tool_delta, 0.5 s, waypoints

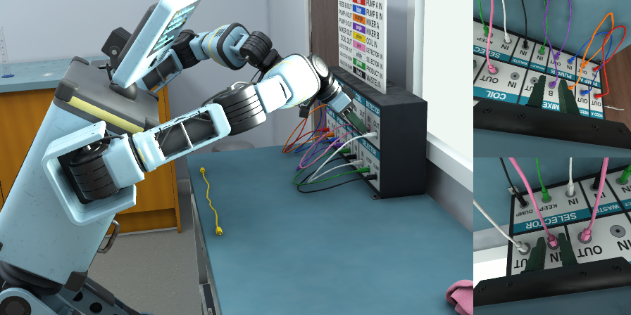R 295 507 1718, 63 77 9, -15 0 99, 24. L 161 466 1899, 61 77 18, -28 0 96, 24. Base. Camera 1540, -2 32 95, 100 6 0

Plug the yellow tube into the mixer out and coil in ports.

R509496476503500504500 L520506494493500491500 B500500500
